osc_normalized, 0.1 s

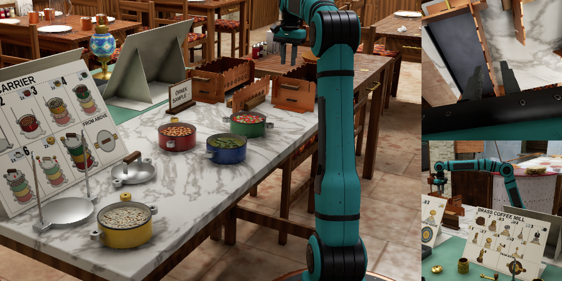R 483 -615 142, 0 0 -100, 100 -6 0, 30. Camera -263 1203 621, 47 -80 -38, -86 -51 0

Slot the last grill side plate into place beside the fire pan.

[0.056, 0.120, -0.012, 0.000, 0.000, 0.000, 0.46]
